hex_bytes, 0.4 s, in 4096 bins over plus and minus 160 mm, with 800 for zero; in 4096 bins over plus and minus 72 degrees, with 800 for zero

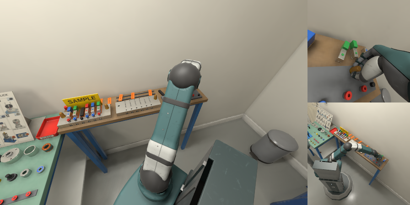R 262 563 719, 0 100 0, 41 0 91, 14, tips 15 30 124, 24 59 126, 6 60 125. Base. Head -53 44. Camera 600, 0 69 72, 100 0 0

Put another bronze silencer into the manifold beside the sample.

8407C360B8027FE7FBFFF8008008008017F37FD800800800800800800800800
